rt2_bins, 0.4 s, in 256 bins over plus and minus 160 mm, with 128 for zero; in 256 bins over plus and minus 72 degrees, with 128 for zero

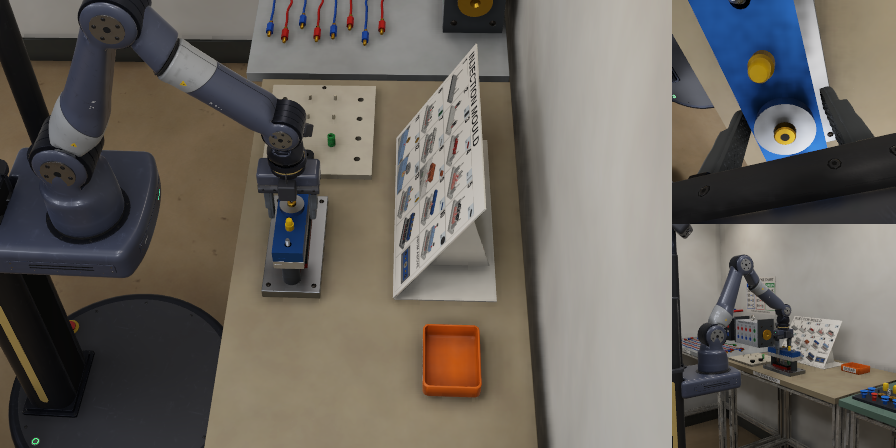R 468 -19 110, 0 -1 -100, 100 2 0, 67. Base. Camera 698 -1220 1523, -8 64 -77, 100 8 -4

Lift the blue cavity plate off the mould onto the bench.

0 128 128 128 128 128 128 151 128 128 128
